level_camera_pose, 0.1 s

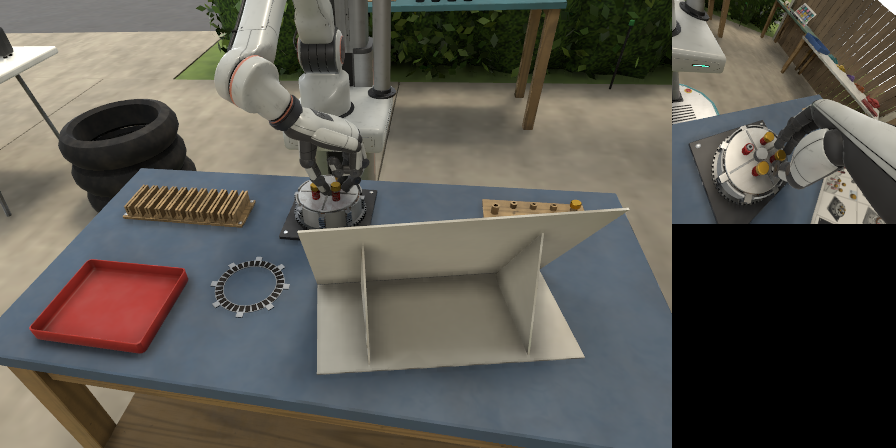R -40 531 776, 3 100 -1, 93 -2 36, 21, tips 21 45 176, 34 87 178, 9 88 178, -14 57 93, -30 56 85. Base. Camera 636, -4 64 77, 100 7 0
R490633444503600499593498536021t500500500i500500500m500500500r500500500l500500500 B500500500

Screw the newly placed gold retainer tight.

R490633444502600500593498536017t500502500i500499500m500498500l501500499
